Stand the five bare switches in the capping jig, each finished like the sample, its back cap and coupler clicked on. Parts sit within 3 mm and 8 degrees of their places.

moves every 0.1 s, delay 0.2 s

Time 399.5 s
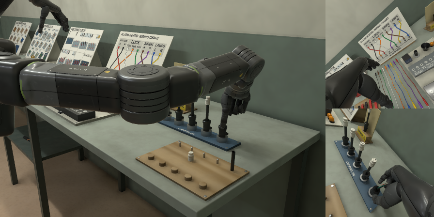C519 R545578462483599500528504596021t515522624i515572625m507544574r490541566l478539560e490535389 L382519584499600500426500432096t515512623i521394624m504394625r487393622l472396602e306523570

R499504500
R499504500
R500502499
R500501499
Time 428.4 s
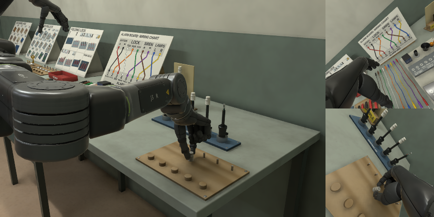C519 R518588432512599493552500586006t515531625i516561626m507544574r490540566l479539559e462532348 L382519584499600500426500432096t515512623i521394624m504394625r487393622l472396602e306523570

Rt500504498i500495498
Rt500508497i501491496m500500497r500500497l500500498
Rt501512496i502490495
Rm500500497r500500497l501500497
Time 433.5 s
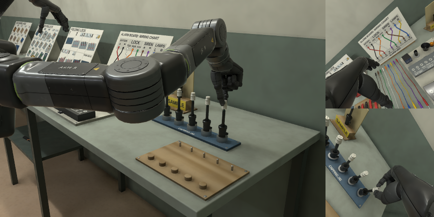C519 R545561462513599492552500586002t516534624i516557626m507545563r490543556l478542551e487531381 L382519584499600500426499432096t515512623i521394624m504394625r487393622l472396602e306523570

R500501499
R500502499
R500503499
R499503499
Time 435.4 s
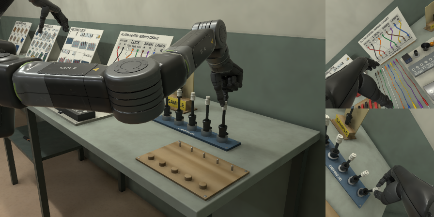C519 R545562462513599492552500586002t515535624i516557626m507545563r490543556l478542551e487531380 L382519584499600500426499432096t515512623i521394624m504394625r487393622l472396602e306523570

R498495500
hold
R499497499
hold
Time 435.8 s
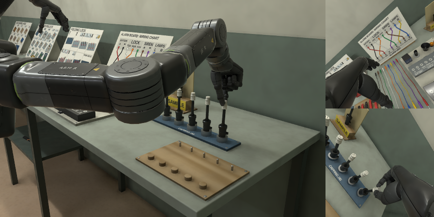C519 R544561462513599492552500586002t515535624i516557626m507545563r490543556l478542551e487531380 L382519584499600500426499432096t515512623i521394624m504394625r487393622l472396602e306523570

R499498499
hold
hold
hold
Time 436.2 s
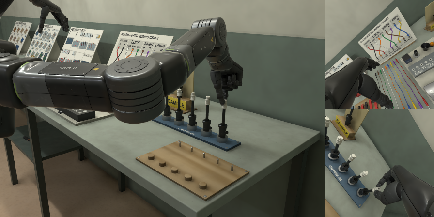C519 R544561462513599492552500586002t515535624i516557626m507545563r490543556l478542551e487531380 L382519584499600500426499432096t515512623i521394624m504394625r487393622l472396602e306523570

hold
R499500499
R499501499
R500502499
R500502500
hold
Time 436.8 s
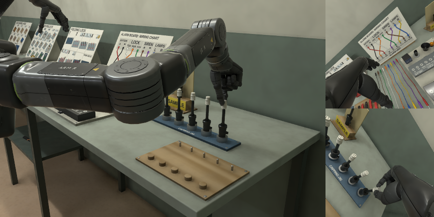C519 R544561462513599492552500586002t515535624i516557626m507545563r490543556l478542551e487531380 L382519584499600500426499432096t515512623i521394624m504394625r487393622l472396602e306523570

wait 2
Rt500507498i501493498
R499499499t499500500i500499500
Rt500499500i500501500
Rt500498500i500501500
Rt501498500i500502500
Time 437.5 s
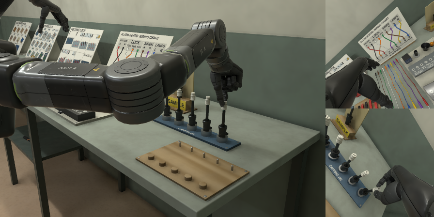C519 R544562462513599492552500586003t515533624i516558626m507545563r490543556l478542551e487531380 L382519584499600500426499432096t515512623i521394624m504394625r487393622l472396602e306523570

Rt500498500i499503500
Rt500492500i499510499m500499504r500500503l501498502
Rt500487500i500514499r500499504l500499503
Rt500483500i500517500m500499508r500498507l501498505
Rt500482500i500517500m500500505
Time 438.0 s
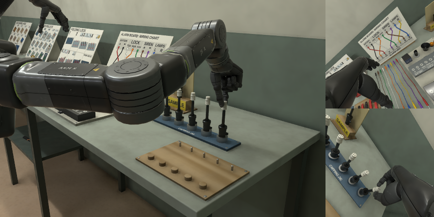C519 R544562462513599492552500586009t515530624i515562626m507545563r490543557l478542551e487531380 L382519584499600500426499432096t515512623i521394624m504394625r487393622l472396602e306523570

Rt500482500i500517500m499500506r500501503
Rt500482500i500517500r500500502l500500502
Rt500483499i500515500m500500503r500500502
Rt500485498i500515498l500500502
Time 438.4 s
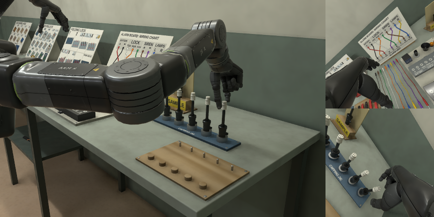C519 R544562462513599492552500586041t515508625i515584626m507544571r490541563l479539556e487531380 L382519584499600500426499432096t515512623i521394624m504394625r487393622l472396602e306523570

Ri500510498
Rr500499501l500500501
Rl500500501
hold
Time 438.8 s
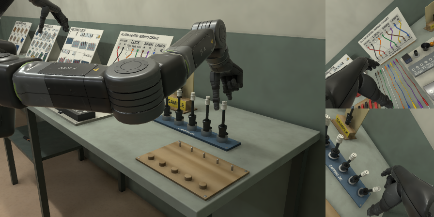C519 R544562462513599492552500586070t515489623i515604624m506544574r490541565l478539558e487531380 L382519584499600500426499432096t515512623i521394624m504394625r487393622l472396602e306523570

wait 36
R499495499
R499489499
R499480499
R499472499
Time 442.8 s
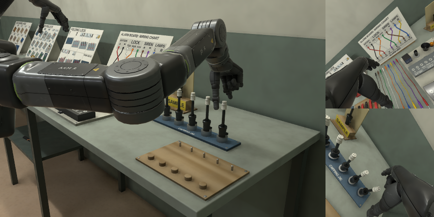C519 R544561462513599492552500586072t515488623i515606624m506544574r490540566l478539559e487531380 L382519584499600500426499432096t515512623i521394624m504394625r487393622l472396602e306523570

R497466498e501488505
R495465495501499502500
R493467492501500503500
R492469490502500503500
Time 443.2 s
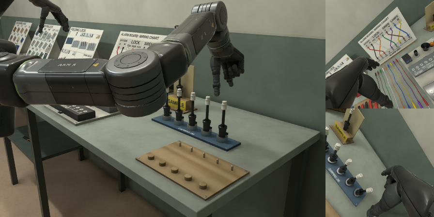C519 R544550461513599492551500586072t515488623i515606624m506544574r490540566l478539559e487528382 L382519584499600500426500432096t515512623i521394624m504394625r487393622l472396602e306523570

R492468489502500503500
R491468487502500504500
R489469487502500504500
R489470487503500504500
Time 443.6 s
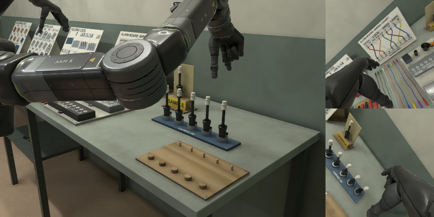C519 R541537457508600495551500586072t515488623i515606624m506544574r490540566l478539559e487524382 L382519584499600500426499432096t515512623i521394624m504394625r487393622l472396602e306523570

R491473488502500504500
R493475489502500503500
R494480492501500502500
R495485494501500502500
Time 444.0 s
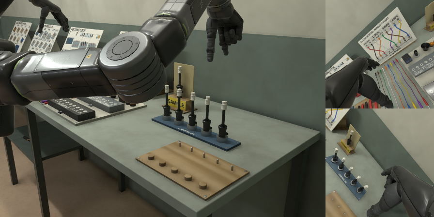C519 R537526453502600499551500586072t515488623i515606624m506544574r490540566l478539559e486521381 L382519584499600500426499432096t515512623i521394624m504394625r487393622l472396602e306523570

R496490497e499494500
hold
hold
hold
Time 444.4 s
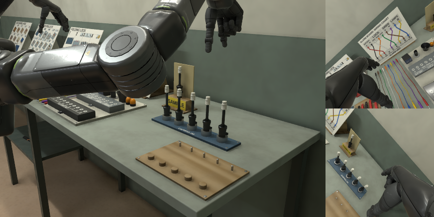C519 R535520451500600500551500586072t515488623i515606624m506544574r490540566l478539559e486519382 L382519584499600500426499432096t515512623i521394624m504394625r487393622l472396602e306523570

hold
hold
hold
hold
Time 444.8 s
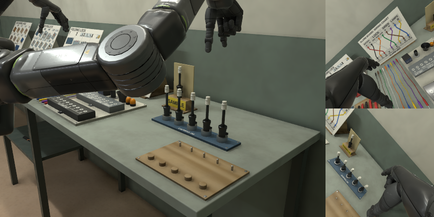C519 R535521451500600500551500586072t515488623i515606624m506544574r490540566l478539559e486519381 L382520584499600500426499432096t515512623i521394624m504394625r487393622l472396602e305522570

hold
hold
R499499499
hold
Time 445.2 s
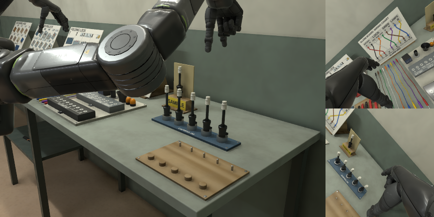C519 R535520451500600500551500586072t515488623i515606624m506544574r490540566l478539559e486519381 L382519584499600500426499432096t515512623i521394624m504394625r487393622l472396602e305522570

hold
hold
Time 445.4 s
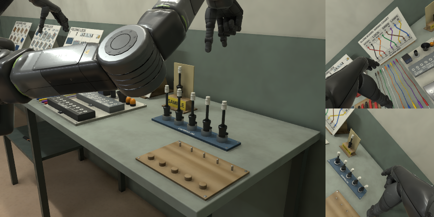C519 R535521451500600500551500586072t515488623i515606624m506544574r490540566l478539559e486519381 L382519584499600500426499432096t515512623i521394624m504394625r487393622l472396602e305522570

hold
hold
hold
hold
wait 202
done
